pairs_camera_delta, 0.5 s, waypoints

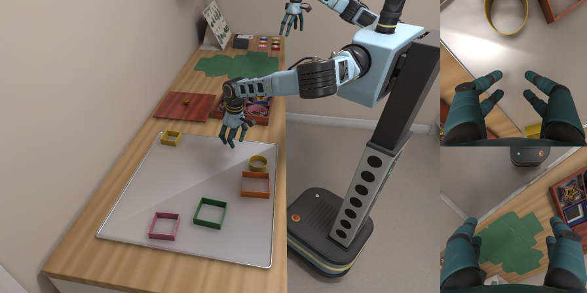R 370 -604 1430, 1 78 63, -71 44 -54, 112, tips 19 -66 131, 19 66 131, -19 66 131, -19 -66 131. L 51 -25 1071, 0 78 63, -65 48 -60, 35, tips 18 25 131, 19 -26 131, -19 -25 131, -19 25 131. Base. Camera 1589, 0 -78 -63

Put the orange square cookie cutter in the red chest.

R: rotation rx=+0.1 ry=+0.0 rz=+0.0 | L: position x=+65 y=+102 z=-120 rotation rx=+0.2 ry=+8.0 rz=+5.8 grip=-1 index index_x=+0 index_y=+0 index_z=+0 middle middle_x=+0 middle_y=+0 middle_z=+0 ring ring_x=+0 ring_y=+0 ring_z=+0 | base forward=+0 left=+0 turn_left=+0.0
